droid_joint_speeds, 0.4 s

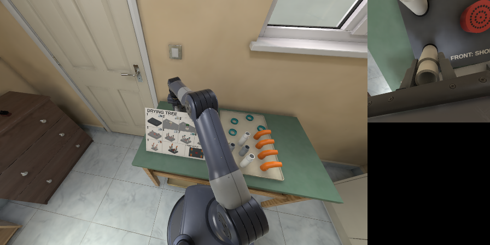R joints -30 66 38 -4 69 31, 645 321 145, 14 0 -99, 1 -100 0, 37. Torso joints 508. Base. Head 10 51. Camera 17 168 769, 63 11 -77, 17 -99 0

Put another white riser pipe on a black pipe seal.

[0.00, 0.02, 0.00, 0.00, -0.01, 0.00, 0.54, 0.000, 0.000, 0.000, 0.000, 0.00, 0.00]
